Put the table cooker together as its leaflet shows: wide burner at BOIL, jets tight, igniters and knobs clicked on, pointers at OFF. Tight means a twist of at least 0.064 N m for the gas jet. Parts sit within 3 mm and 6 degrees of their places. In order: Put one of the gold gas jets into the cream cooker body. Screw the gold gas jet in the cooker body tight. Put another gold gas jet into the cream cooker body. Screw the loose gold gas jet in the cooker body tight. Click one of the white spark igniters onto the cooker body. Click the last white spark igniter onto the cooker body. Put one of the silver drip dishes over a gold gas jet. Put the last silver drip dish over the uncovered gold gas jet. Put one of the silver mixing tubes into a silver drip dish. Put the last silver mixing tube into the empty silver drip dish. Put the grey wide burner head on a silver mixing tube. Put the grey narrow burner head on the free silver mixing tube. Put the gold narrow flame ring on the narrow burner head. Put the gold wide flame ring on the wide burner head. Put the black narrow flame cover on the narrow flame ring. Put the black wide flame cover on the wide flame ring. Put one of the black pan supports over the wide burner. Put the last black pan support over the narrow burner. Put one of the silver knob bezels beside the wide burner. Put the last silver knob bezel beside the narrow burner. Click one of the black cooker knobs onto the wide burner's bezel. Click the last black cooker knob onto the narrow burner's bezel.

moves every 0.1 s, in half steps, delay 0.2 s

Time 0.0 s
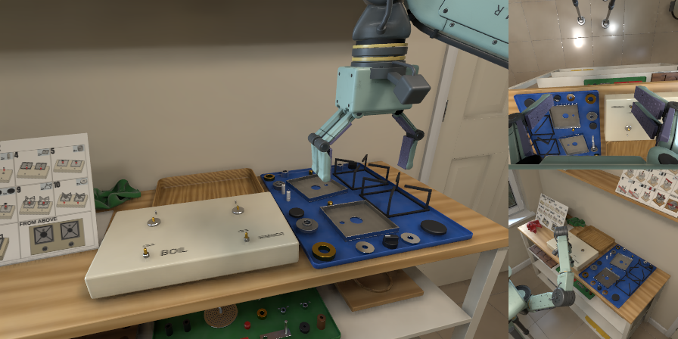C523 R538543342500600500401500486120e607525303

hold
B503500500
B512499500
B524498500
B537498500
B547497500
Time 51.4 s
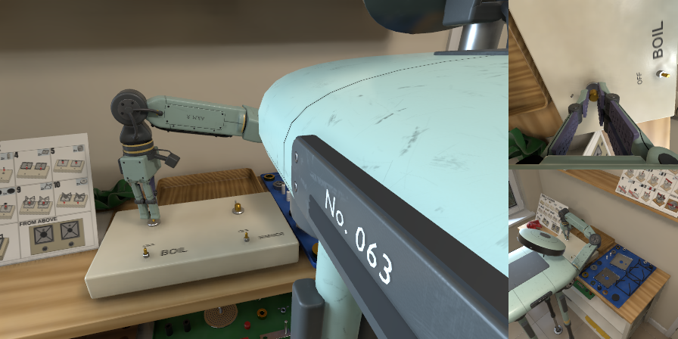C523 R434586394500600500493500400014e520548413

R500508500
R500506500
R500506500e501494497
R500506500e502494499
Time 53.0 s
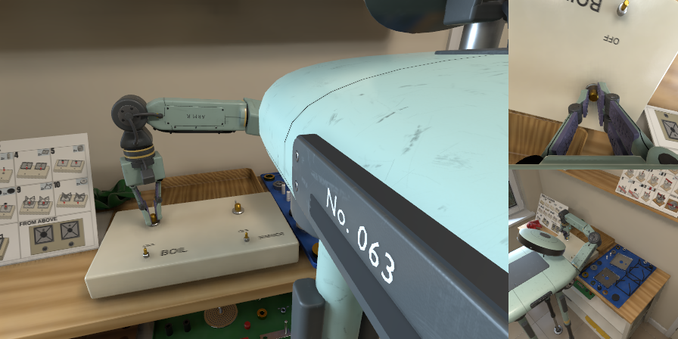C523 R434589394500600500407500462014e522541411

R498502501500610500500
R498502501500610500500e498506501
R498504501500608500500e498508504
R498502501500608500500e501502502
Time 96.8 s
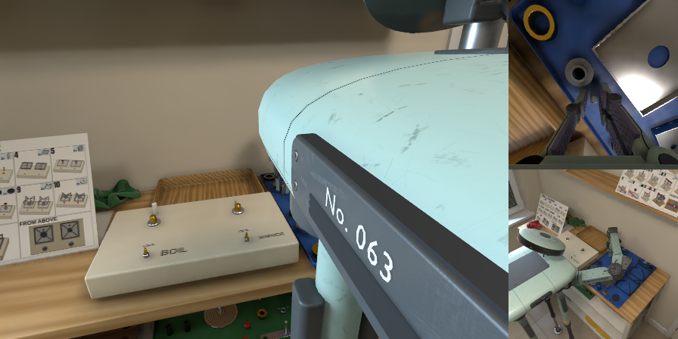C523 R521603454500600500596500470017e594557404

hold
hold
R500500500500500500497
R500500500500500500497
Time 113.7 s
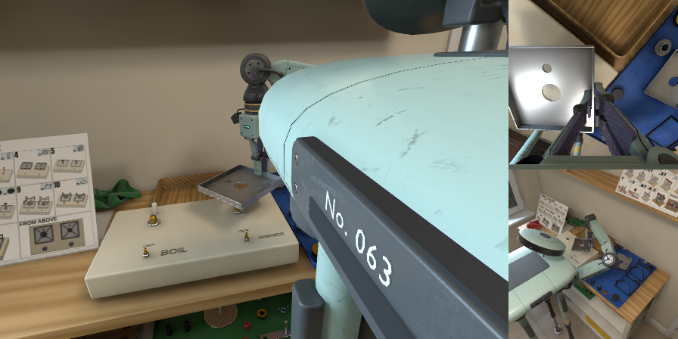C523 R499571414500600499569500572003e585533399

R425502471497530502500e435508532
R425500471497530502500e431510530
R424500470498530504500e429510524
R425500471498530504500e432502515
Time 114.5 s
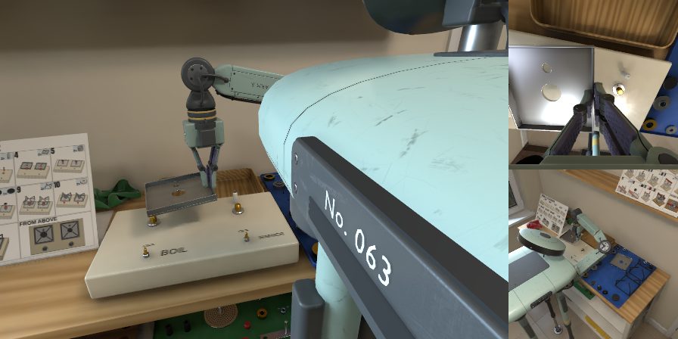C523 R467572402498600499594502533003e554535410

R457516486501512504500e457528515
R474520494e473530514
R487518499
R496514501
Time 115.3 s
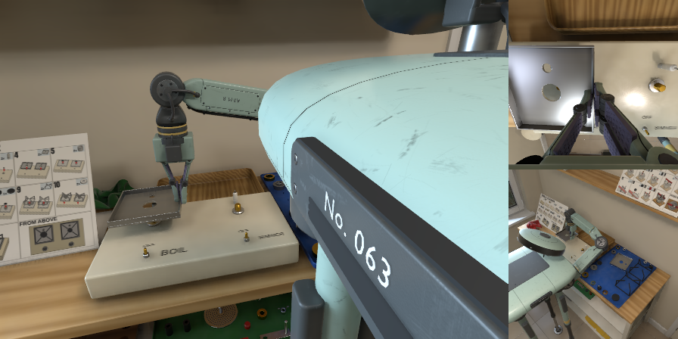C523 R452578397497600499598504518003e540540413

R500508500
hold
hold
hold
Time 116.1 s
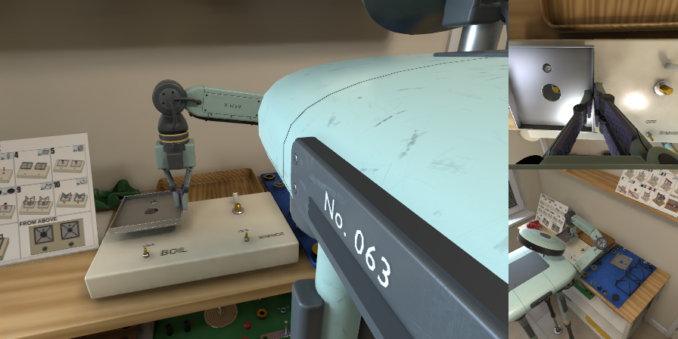C523 R452582397496600499598504519003e541542414

R500512500
R500514500
R500512500
R500510500
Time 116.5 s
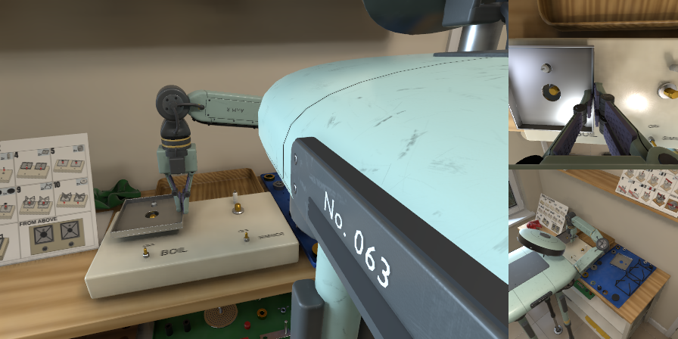C523 R452585397495600498598505519003e542543415

R500510500
R500512500
R500512500
R500510500
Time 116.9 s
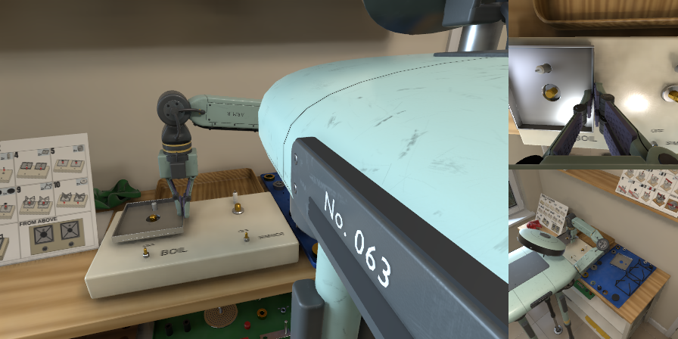C523 R452588397495600499598505519003e543544415

hold
R500500500
hold
hold
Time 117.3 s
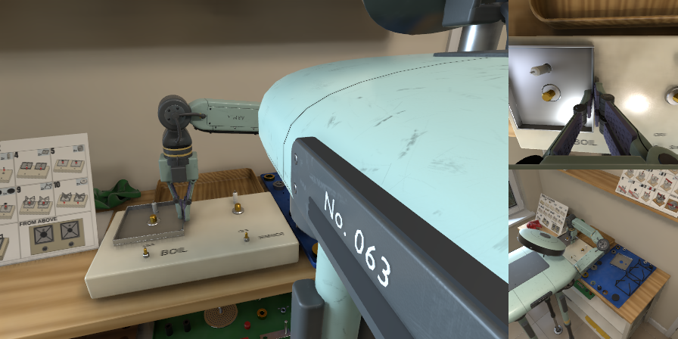C523 R452590397495600499598505519003e543545415

R499500498500500500514
R499500498500500500508
R502500499
hold
R501494502
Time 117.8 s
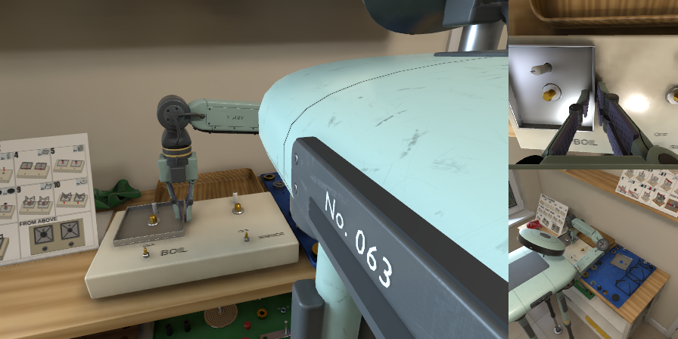C523 R452590397495600499598505519014e542545415

R500482500
R500462500
R503440501
R518436509500508500500
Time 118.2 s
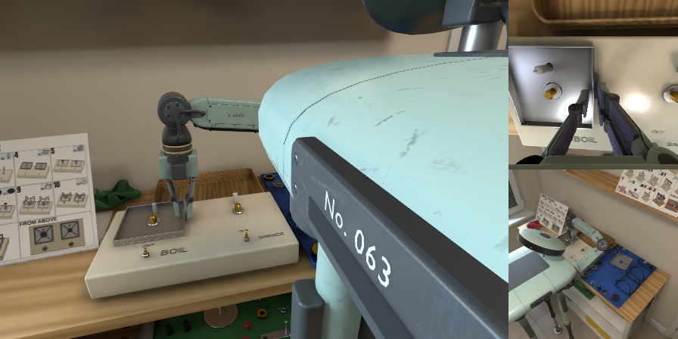C523 R452588397495600498598505519014e543545415

R548452521499520498500
R575474531501530497500e570490493
R588490537501536497500e585500493
R593500541499538498500
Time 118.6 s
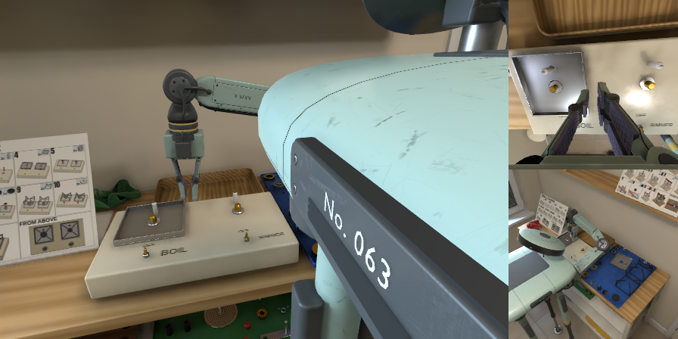C523 R459576400495600499599505510014e547539413

R591502542499538498500
R591502542498538497500
R589502539498538497500
R590502540499538496500
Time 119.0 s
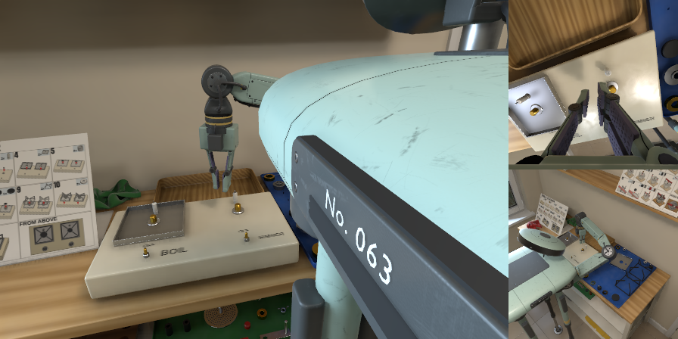C523 R478576409495600500598505482014e566539410

R591502542501538497500e575508468
R590502543499538498500e571512469
R591502542499538498500e567508464
R593500541499538496500e562504460
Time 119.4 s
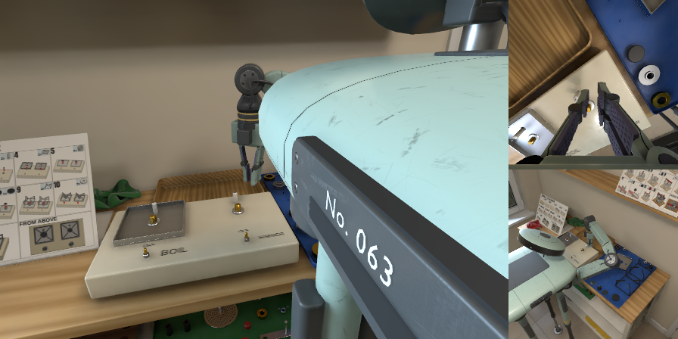C523 R497576417497600500590503456014e583540404

R590500540499536496500
R589502541501538497500
R587502542501538497500
R586502541499536498500
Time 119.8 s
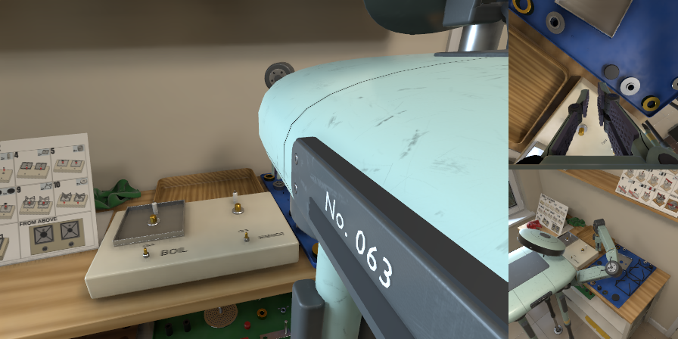C523 R517576426498600500574501433014e597542396

R587504540499536498500
R587516540501532497500e536514468
R586530538501526497500e535524474
R584542537499520498500
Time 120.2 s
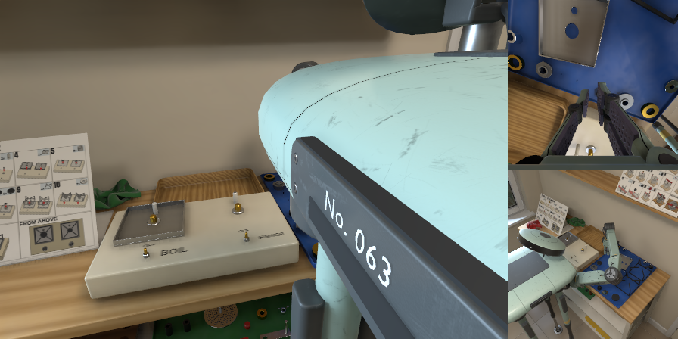C523 R535577435499600500553500415014e606543387

R579548538500518500500
R563554532502514499500
R543562521502508499500e520512479
R521560510502504499500e512498482
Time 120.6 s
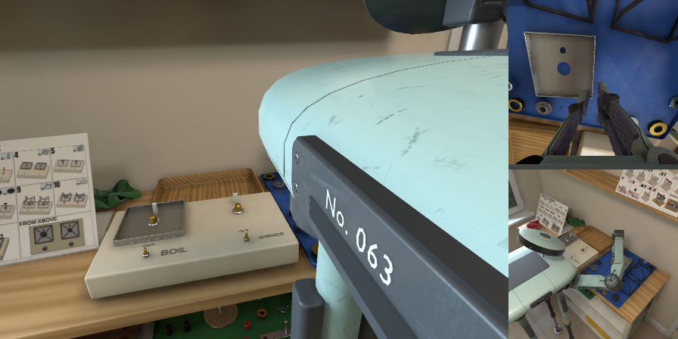C523 R552586443499600500540500408014e614549382

R507546503e508500490
R500528500
hold
hold
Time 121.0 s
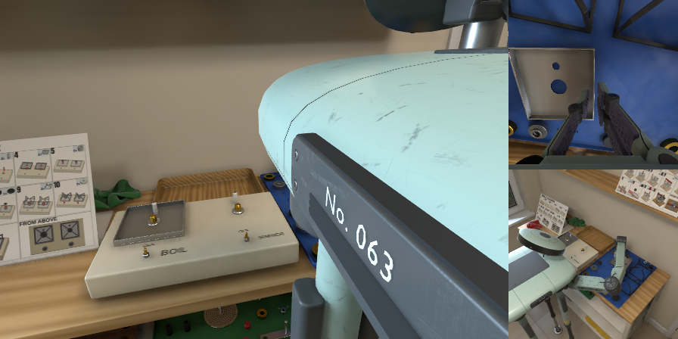C523 R557597444500600500538500407014e617551379

hold
hold
R500510500500500500496
R500518500
R500524500
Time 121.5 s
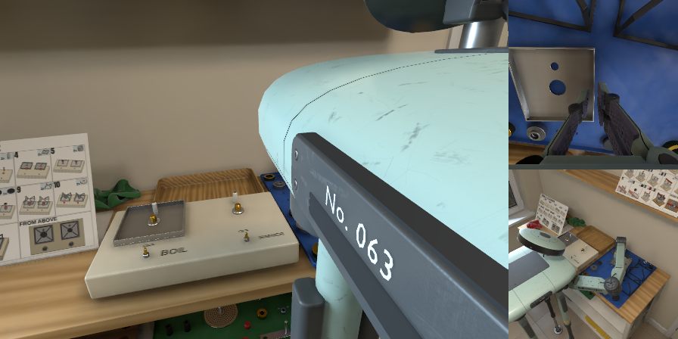C523 R557598444500600500538500407014e617551379

R500526500
R500526500
R500520500
R500512500
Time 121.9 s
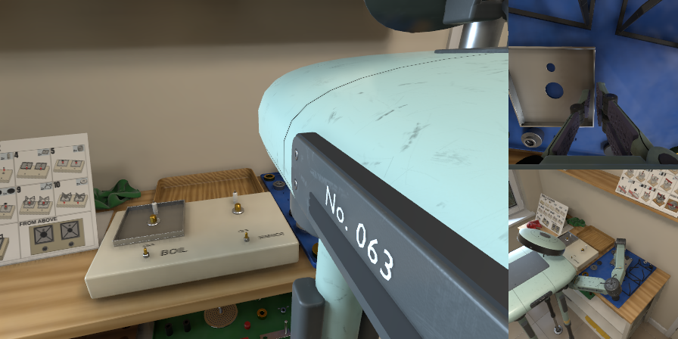C523 R557603444500600500538500407010e618553379

hold
hold
R500500500500500500490
hold
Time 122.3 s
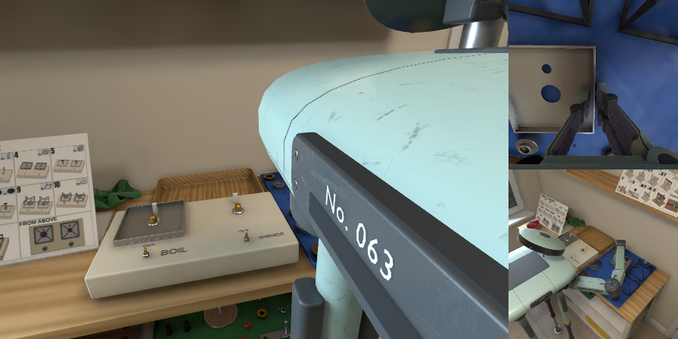C523 R557606445500600500538500407010e618555379

hold
hold
hold
hold
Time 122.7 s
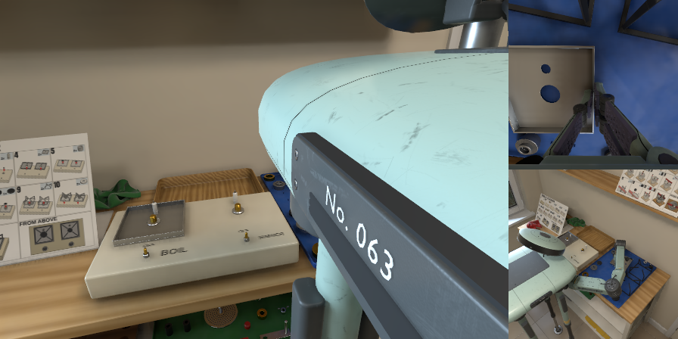C523 R557606445500600500538500407003e618555379

hold
hold
hold
hold
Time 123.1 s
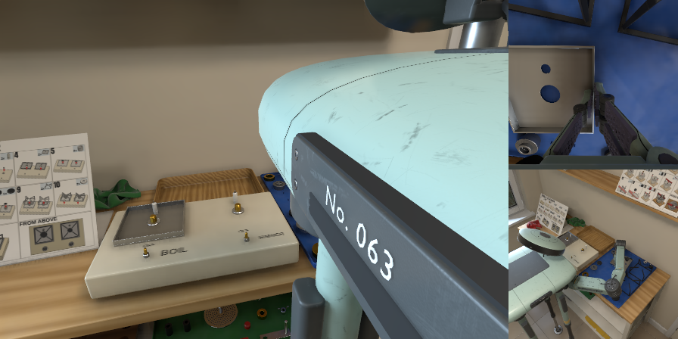C523 R557606445500600500538500407003e618555379

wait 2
R500490500
R500480500
R500470500
R500464500
R500458500
R500460500
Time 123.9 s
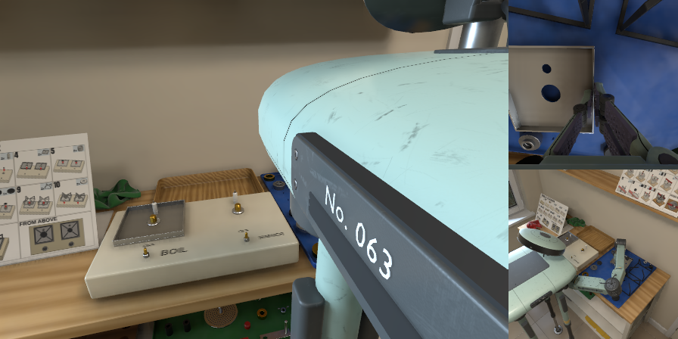C523 R557602444500600499538499407003e617553379

R500468500
R499476498
R500484500
hold
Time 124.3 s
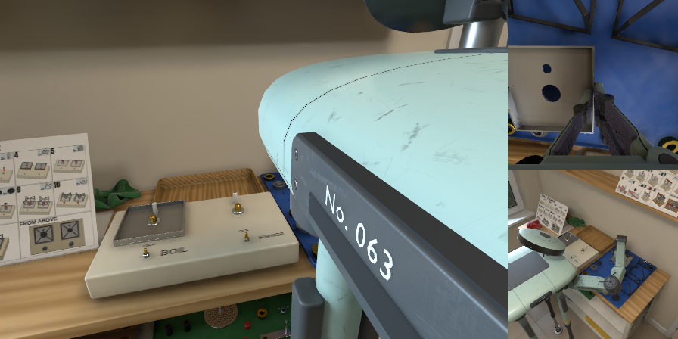C523 R557595444500600500538500407003e616549379

hold
hold
R500486500
R500472500
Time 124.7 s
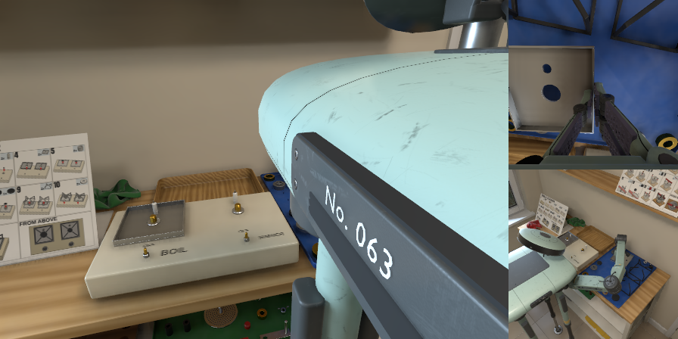C523 R557593444500600500538500407003e616548379

R500450500
R499434498
R498422497503498501500
R491420494503494501500
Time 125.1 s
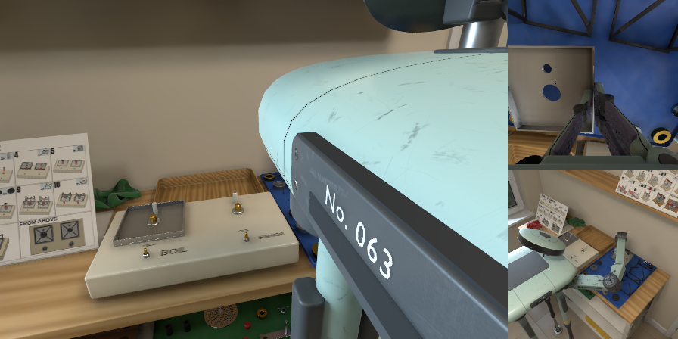C523 R557586444500600500538500407003e615546378

R478446486500484500500e486484507
R463474477500474500500
R456494472500470500500
R455494470503470501500
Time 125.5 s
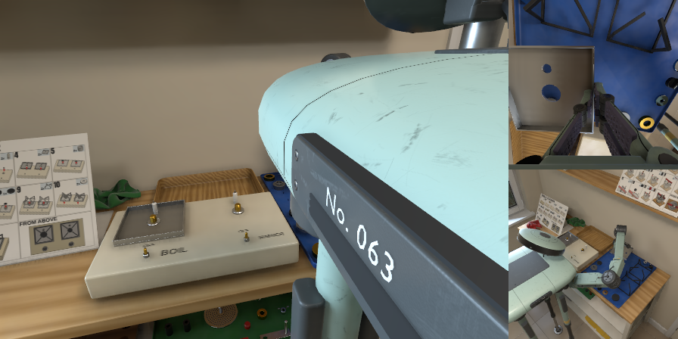C523 R553573442500600500545500411003e612539379

R455494470501470502500
R455496470501468502500
R455494470500468500500
R457494469500470500500
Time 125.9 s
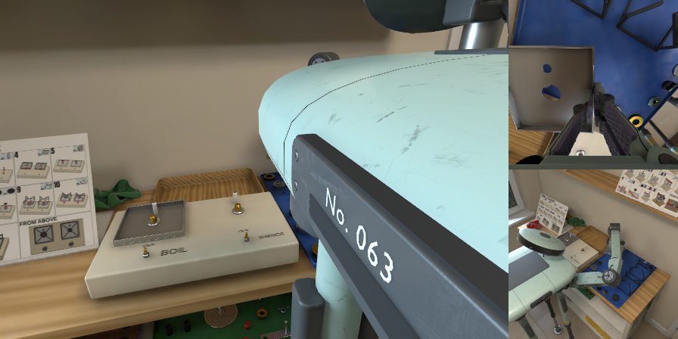C523 R544572436500600500564500423003e610540381

R456492472501470502500
R456494472501470502500
R456496472501468502500
R459498472499470503500
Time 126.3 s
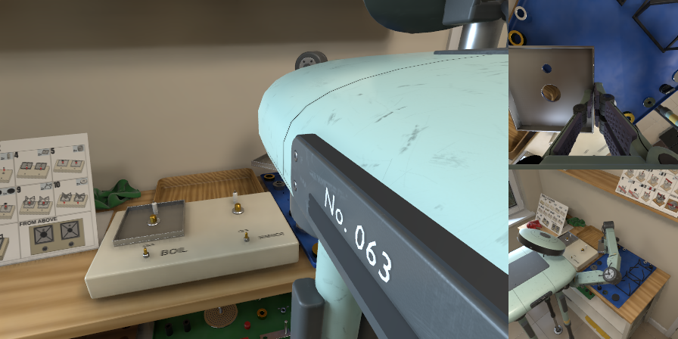C523 R535571430501600500580500440003e607539384

R461498471501470504500
R464500471501470504500e487514521
R464500471502468503500
R462500473501468504500
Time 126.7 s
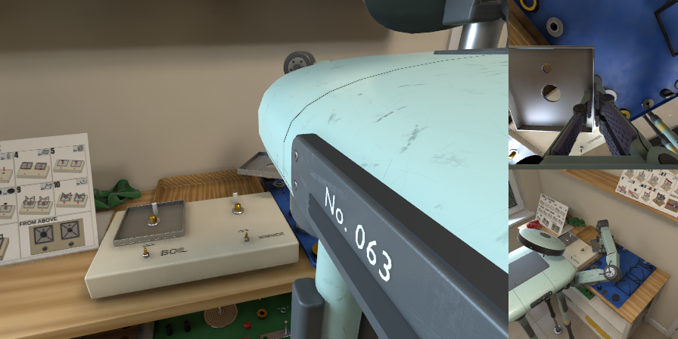C523 R526571423500600501591501460003e604540388

R462500473501470504500
R462500473499470503500
R462500473501470502500
R462500473501470504500
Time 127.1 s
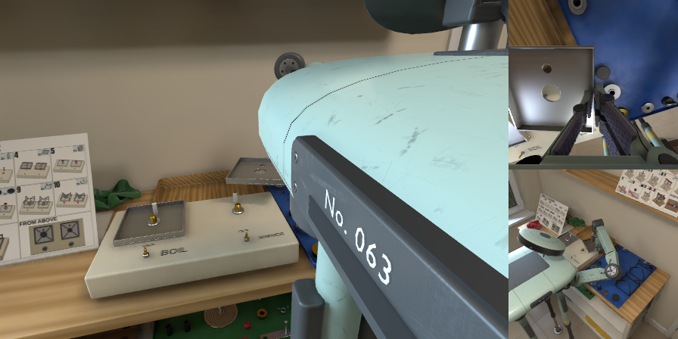C523 R518571418498600501598502482003e601542392

R464500471501470504500
R465502473501470504500
R465506473501472504500
R467510476499476503500
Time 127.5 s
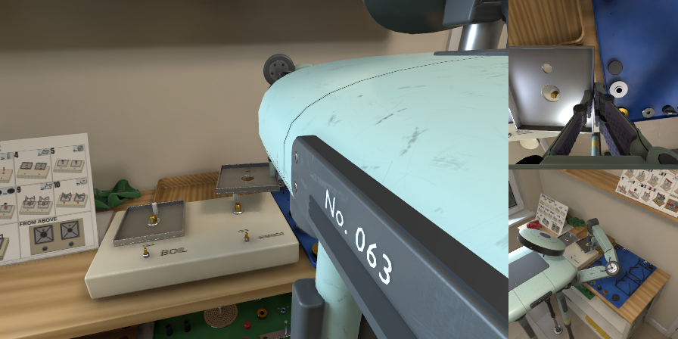C523 R510572412497600501600503504003e596543396

R477516484499486503500
R484522491499494503500
R492522496e498518508
R499518498
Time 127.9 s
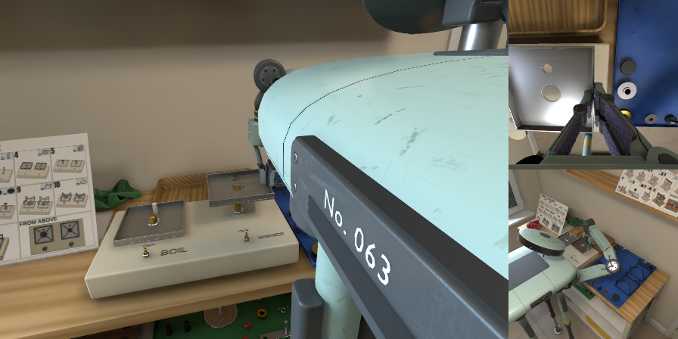C523 R504575407495600500598505518003e592544400

R500514500
R500514500
R500514500
R500514500
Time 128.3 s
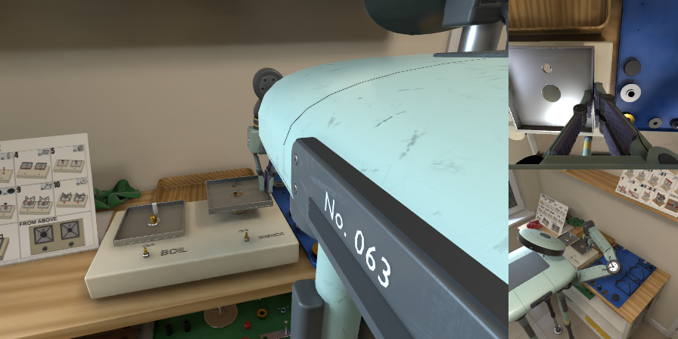C523 R504579407495600500598505519003e592547401

hold
R500502500498500501500
hold
hold
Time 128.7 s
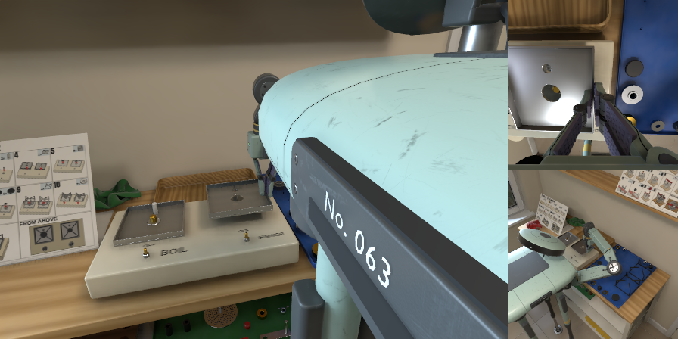C523 R504581407495600500598505519003e593548402

R502504499
R503508501
R503512501
R500512500
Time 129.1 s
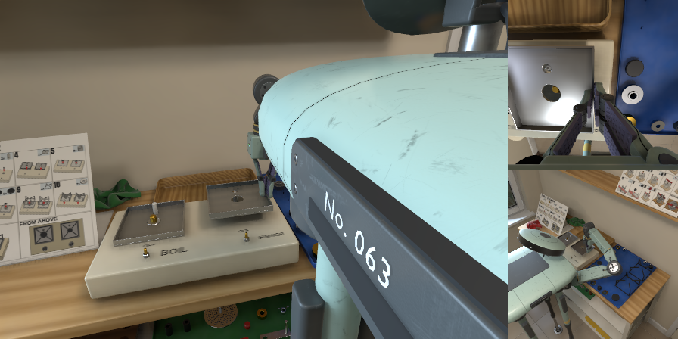C523 R504582407495600499598505519003e593548402

R499512498
R500512500
R500512500
R500514500499500503500
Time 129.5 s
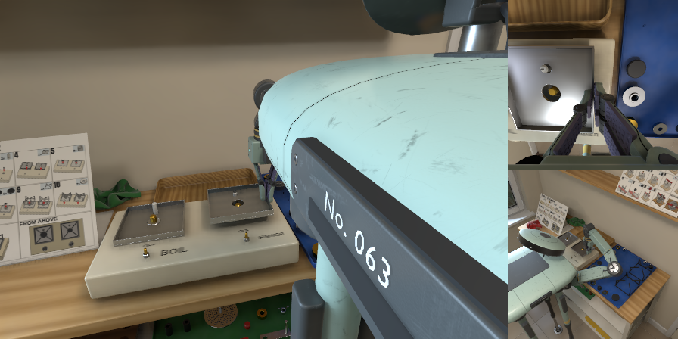C523 R504585407495600499598505519003e593550402

R500514500
R502514499
R502512499
R500510500
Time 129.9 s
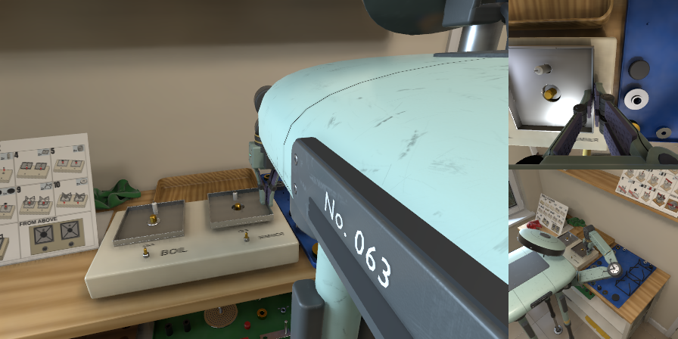C523 R504589407495600499598505519003e594551402

R500506500
hold
hold
R500502500500500500514
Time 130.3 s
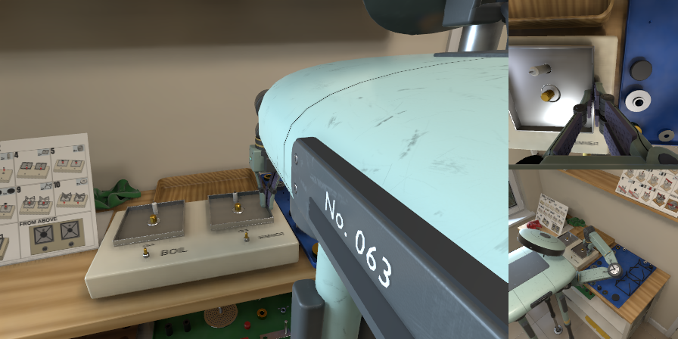C523 R504590407495600499598505519003e595553402

R500502500500500500508
hold
hold
R500494500500500500521
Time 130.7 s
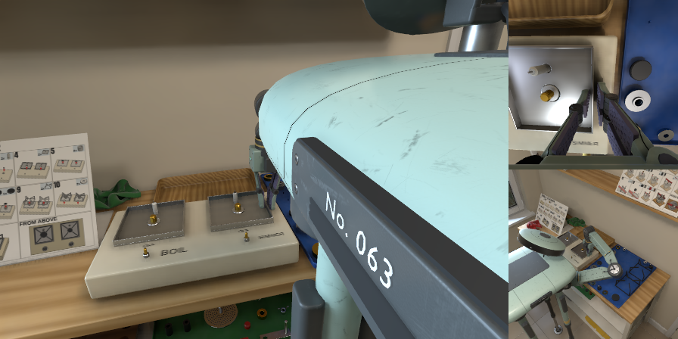C523 R504590407495600500598505518014e595552402

R500482500
R501462502500498500500
R505440504
R510442518502490499500e497472492
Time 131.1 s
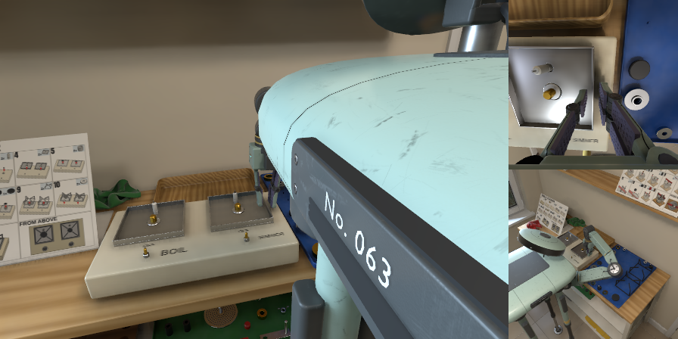C523 R504588407495600499598505519024e594552402

R514466541503474498500e500476490
R519490560503464498500e502494496
R521500566503462498500e504496495
R519502564503462498500e502494496
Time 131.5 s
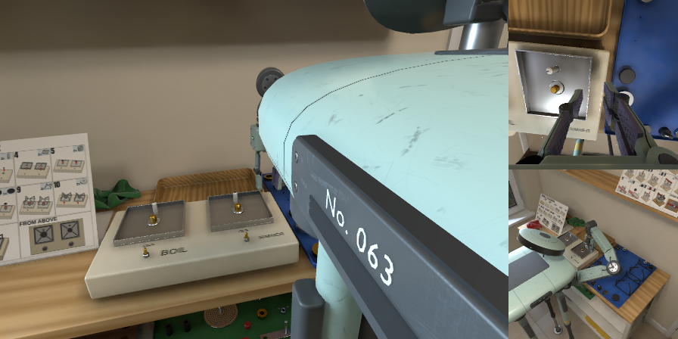C523 R507578413496600500595504531035e594546400

R520502561503462498500
R519500564503462498500e498504504
R519502564505462497500e498490497
R519500564505462497500e494492499
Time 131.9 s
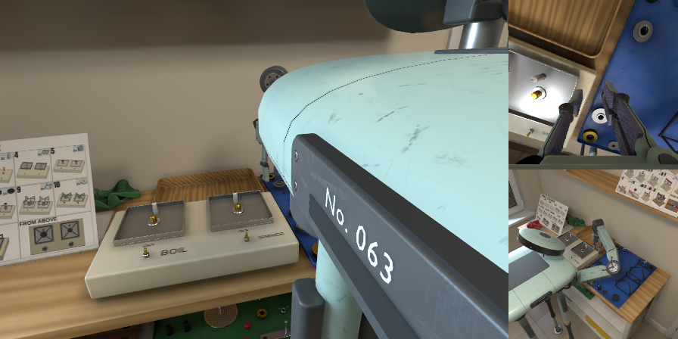C523 R511579426497600500583502556035e594546400

R518500563505460497500
R518500563506462498500
R518502563506462498500e493496505
R521502563503462498500e493486500
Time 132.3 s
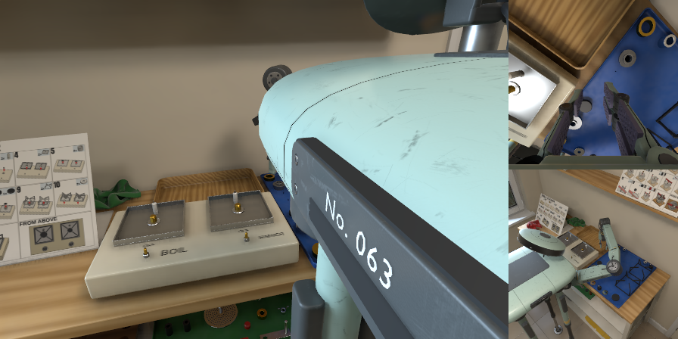C523 R515579440498600502563499577035e593546401

R518500563503462498500
R518502565506462498500
R519502564506462498500
R519500564505462497500
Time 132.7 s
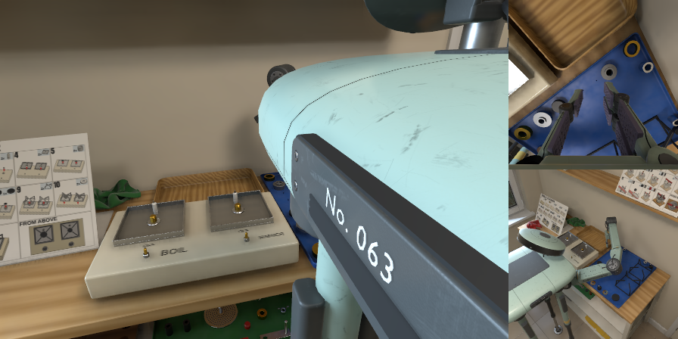C523 R519579454499600504540497592035e591546402

R518500563505462497500
R519502564505462497500
R519504564503462498500
R516518569503462498500
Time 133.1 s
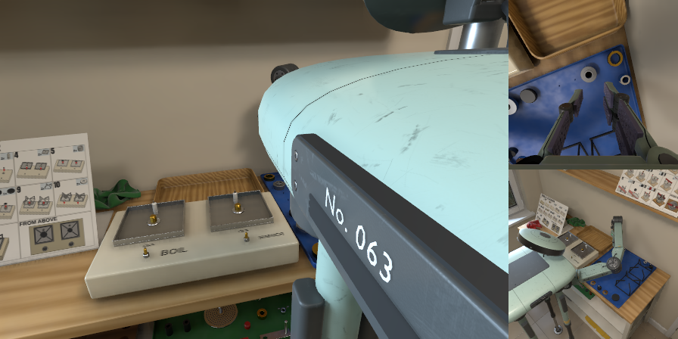C523 R523579467499600507513494599035e587548405

R509540574503466498500
R506558569503474498500
R503564554503482498500
R501558533
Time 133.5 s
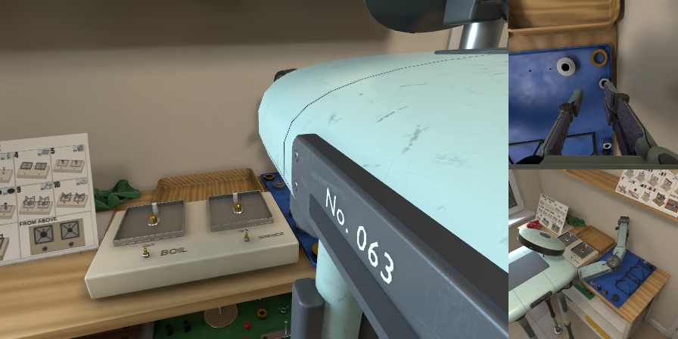C523 R526585482498600507487493599035e581551410

R498544516503496501500
R498528504
R500512500
hold
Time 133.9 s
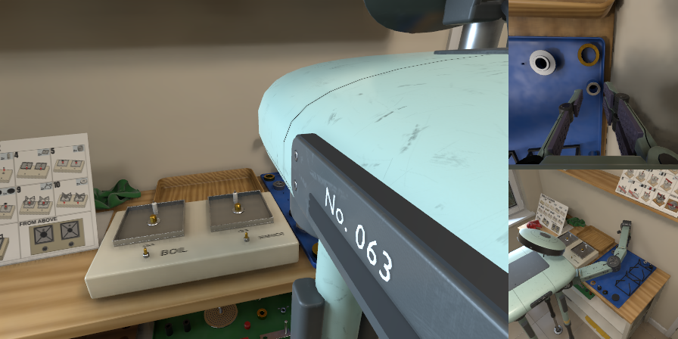C523 R526596488498600508480492598035e578557413

hold
R498508501500500500503
R499518503
R499526503
R501528502500500500496
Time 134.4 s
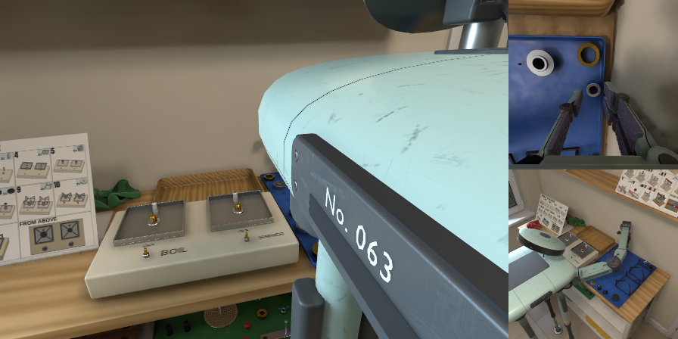C523 R526597488498600509480491598036e579558412

R501526502
R501522502
R501514502
hold
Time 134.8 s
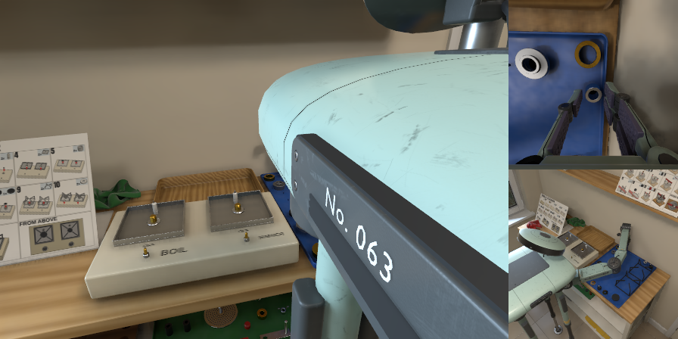C523 R526603489498600509480491598034e580561413

R501504502500500500489
hold
hold
hold
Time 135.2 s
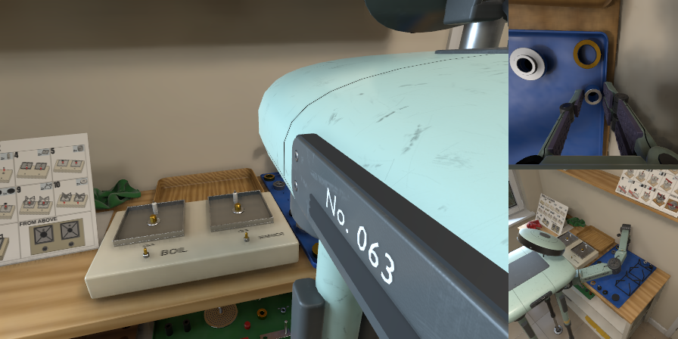C523 R526604489498600509480490598032e580562413

hold
R500504500497500499496
hold
hold
